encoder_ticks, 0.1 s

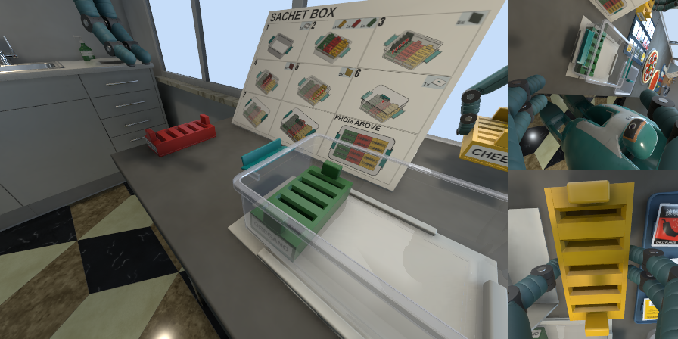R joints 88 60 -82 78 -84 80 -24, 545 -275 90, 1 0 -100, -50 -87 0, 62, tips 0 -39 145, 12 40 147, -12 40 147. L joints 66 81 -47 98 -44 77 -67, 423 214 235, -10 -73 -68, -10 -67 73, 100, tips 0 59 146, 12 -58 147, -12 -58 147. Torso joints 485. Base. Head 15 35. Camera 193 23 208, 79 21 -58, 26 -97 0
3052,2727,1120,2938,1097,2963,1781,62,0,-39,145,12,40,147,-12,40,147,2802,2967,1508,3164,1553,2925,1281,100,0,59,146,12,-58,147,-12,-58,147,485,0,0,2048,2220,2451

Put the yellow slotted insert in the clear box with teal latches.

3066,2794,1131,3091,1105,2979,1872,48,0,-27,143,12,29,146,-12,29,146,2802,2967,1508,3164,1552,2925,1281,100,0,59,146,12,-58,147,-12,-58,147,485,0,0,2048,2221,2449
